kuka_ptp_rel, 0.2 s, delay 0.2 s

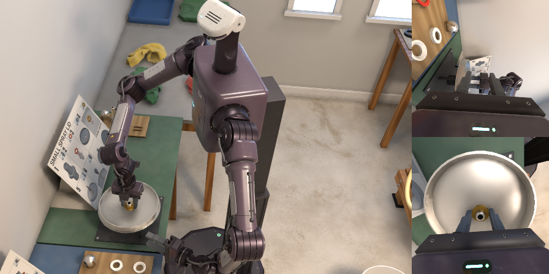R joints 58 12 -92 79 -75 -29 91, 394 7 94, 0 0 -100, -89 45 0, 39. L joints 17 61 -105 86 71 31 -27, 347 227 160, 74 -67 0, 0 0 100, 41. Torso joints 933. Base. Camera 440 1072 1476, -22 -69 -69, -97 25 5

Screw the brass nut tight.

R: PTP_REL {A1 -1.90, A2 0.57, A3 2.60, A4 0.18, A5 -0.81, A6 -1.68, A7 22.35}
R: GRIP(29.6)
L: PTP_REL {A1 0.02, A2 0.13, A3 -0.05, A4 0.20, A5 0.01, A6 0.00, A7 -0.09}
